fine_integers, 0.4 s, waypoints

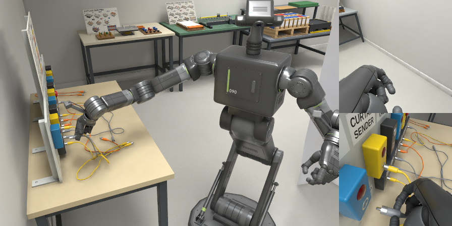R 579 -532 164, 43 -16 -89, -59 -80 -14, 2, tips 17 34 106, 19 57 108, 7 45 63, -10 43 56, -22 42 51. L 364 355 236, 29 -48 -83, -86 -50 -1, 12, tips 17 -28 106, 18 -67 108, 6 -43 74, -10 -40 66, -21 -39 60. Base. Camera 1200 443 880, -70 -52 -48, -59 81 -2
57882,-53247,16415,28707,-9917,7408,190,1698,3396,10621,1948,5682,10783,675,4490,6253,-1008,4305,5588,-2179,4196,5092,36433,35502,23607,23890,-13771,7399,1165,1698,-2814,10615,1765,-6658,10778,580,-4299,7377,-997,-4032,6580,-2145,-3925,5971,0,0,0

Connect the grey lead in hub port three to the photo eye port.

58626,-53924,16399,28676,-9894,7397,0,1906,4515,10010,2108,4572,10171,678,4466,6266,-1056,4353,5523,-2117,4116,5121,36441,35585,23574,23884,-13769,7409,1190,1705,-2808,10616,1759,-6652,10892,576,-4330,7342,-999,-4046,6577,-2131,-3901,5978,-3,-20,-3
